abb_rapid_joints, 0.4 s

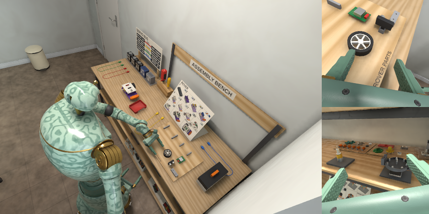R joints -19 39 -58 83 35 79 113, 207 -219 733, 96 26 -7, 27 -94 19, 110. L joints 52 -4 -74 79 -142 50 -24, 410 -248 910, 12 -80 -59, -99 -15 0, 73. Torso joints 353. Base. Camera -64 -645 2033, 50 45 -74, 74 -67 9
T_ROB_R: MoveAbsJ [-19.5,39.1,-58.5,83.2,35.5,78.5,113.2], vmax, fine, tool0;
T_ROB_R: g_MoveTo 110.0;
T_ROB_L: MoveAbsJ [51.7,-4.0,-74.0,79.4,-141.8,49.7,-23.7], vmax, fine, tool0;
T_ROB_L: g_MoveTo 73.1;
Set_torso [353.1];
Set_base [0.0,0.0,0.0];

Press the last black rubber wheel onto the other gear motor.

T_ROB_R: MoveAbsJ [-19.5,39.0,-58.4,83.3,35.6,78.4,113.0], vmax, fine, tool0;
T_ROB_L: MoveAbsJ [51.7,-3.7,-73.9,79.6,-141.7,49.7,-23.7], vmax, fine, tool0;
Set_base [6.1,-46.6,4.8];
